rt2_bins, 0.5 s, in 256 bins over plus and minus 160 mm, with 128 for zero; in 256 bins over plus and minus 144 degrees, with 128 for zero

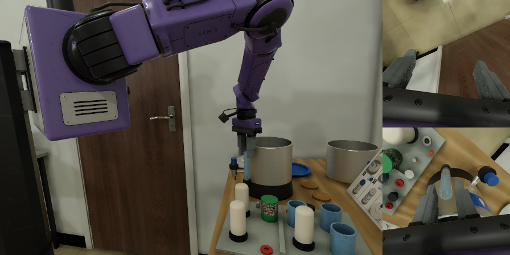R 528 -194 169, 0 0 -100, 16 99 0, 30. L 326 385 312, 0 0 -100, 0 100 0, 94. Base. Camera -81 -647 398, 62 77 -17, 77 -64 -6

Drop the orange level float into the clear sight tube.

0 96 110 117 127 120 135 174 128 128 128 128 128 128 0 128 128 128
